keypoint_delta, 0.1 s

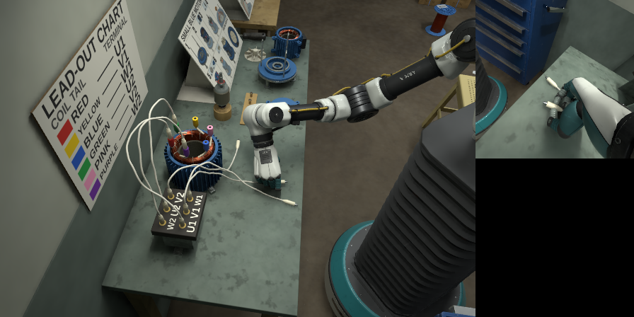R 122 905 653, 26 96 -3, 0 -3 -100, 1, tips 18 34 107, 18 56 108, 6 44 68, -10 41 60, -21 40 55. Base. Camera 911, 0 77 64, 100 0 0

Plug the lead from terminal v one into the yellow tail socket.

R500489500500500496500500505t500501499i501496498m500500501r500500500l500500500 B500500500
